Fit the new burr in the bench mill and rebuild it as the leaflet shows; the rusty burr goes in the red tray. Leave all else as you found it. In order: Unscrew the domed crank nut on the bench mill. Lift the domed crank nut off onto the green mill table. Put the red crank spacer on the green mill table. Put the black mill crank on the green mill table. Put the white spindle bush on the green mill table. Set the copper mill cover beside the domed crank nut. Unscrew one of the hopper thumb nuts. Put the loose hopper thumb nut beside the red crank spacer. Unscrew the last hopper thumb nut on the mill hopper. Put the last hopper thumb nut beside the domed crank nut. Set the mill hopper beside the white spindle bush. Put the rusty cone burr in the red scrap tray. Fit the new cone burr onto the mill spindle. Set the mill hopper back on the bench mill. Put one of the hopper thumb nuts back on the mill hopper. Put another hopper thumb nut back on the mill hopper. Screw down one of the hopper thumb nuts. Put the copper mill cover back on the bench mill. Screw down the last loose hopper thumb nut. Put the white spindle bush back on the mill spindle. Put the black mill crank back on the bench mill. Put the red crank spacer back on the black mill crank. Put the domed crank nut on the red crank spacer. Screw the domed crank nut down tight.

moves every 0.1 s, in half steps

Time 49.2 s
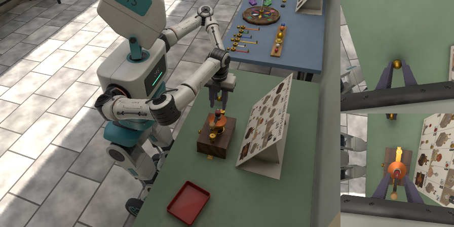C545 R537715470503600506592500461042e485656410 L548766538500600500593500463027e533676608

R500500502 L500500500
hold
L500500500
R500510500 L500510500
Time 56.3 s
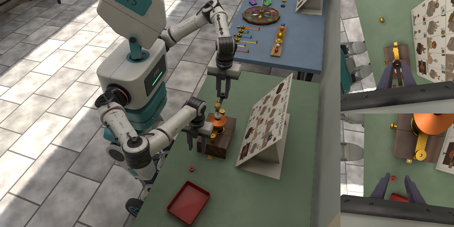C545 R512747440500600500593500463047e462674382 L544712486502600504593500462024e538646555

R544418556 L545524589498500501500e513524593
R544422558 L542542584498500501500e509530584
R547424560 L541556579
R549426561e549456561 L536566572
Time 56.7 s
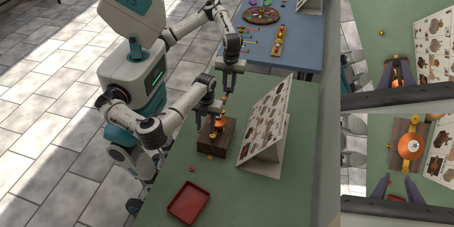C545 R523729453500600500593500463047e474665393 L554722504501600502593500462024e541653575

R551428563 L532576563498500501500
R552436566 L528584556
R552446568 L527588552e500540545
R542468555 L524590547498500500500e500540537
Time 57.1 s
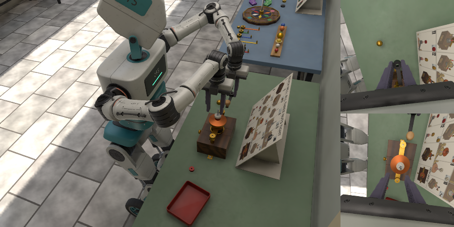C545 R534716467499600500593500463047e485657409 L560741516500600501593500462024e541662587

R532488540 L519594540e501544531
R518498521 L515596530e504544517
L513592524e504538511
L507572514e503526507
